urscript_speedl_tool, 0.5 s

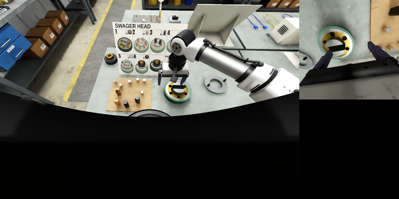R 113 439 326, 0 100 0, -100 0 0, 110. Base. Head 0 63. Camera 556, 0 89 45, 100 0 0

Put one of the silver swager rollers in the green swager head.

speedl(in_tool([0.004, 0.071, 0.009, 0.00, 0.00, 0.02]), a=5)
rq_move(93)
set_base([0.000, 0.000, 0.000])
set_head([0.00, 0.00])
